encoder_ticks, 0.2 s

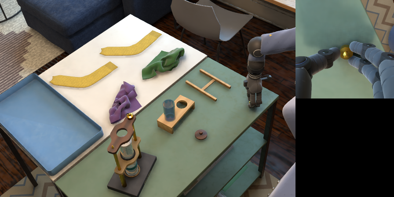R joints 103 57 -124 105 -67 1 -18, 685 -441 23, 0 0 -100, -90 44 0, 15, tips 0 -20 176, 15 18 178, -15 18 178. Torso joints 678. Camera -234 614 1576, 60 -31 -73, -56 -82 -11
3217,2699,643,3246,1289,2061,1847,15,0,-20,176,15,18,178,-15,18,178,678

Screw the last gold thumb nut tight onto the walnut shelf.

3217,2699,643,3246,1289,2061,1847,0,0,-9,172,15,10,175,-15,10,176,678
